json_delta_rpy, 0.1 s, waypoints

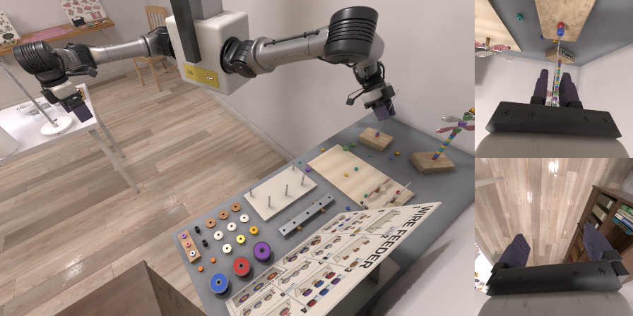R 559 -81 1087, 0 0 -100, 0 100 0, 94. L -124 711 932, 22 67 -71, -95 32 0, 22. Base. Camera 693 727 1450, -50 -48 -72, -61 79 -10

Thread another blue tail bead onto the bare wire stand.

{"right": {"position": {"x": 0.0, "y": 0.1, "z": 0.0}}, "left": {"position": {"x": 1.0, "y": -0.4, "z": 17.5}, "rotation": {"roll": -0.3, "pitch": 0.0, "yaw": -0.1}}, "base": {"forward": 0.4, "left": 0.1, "turn_left": 0.0}}
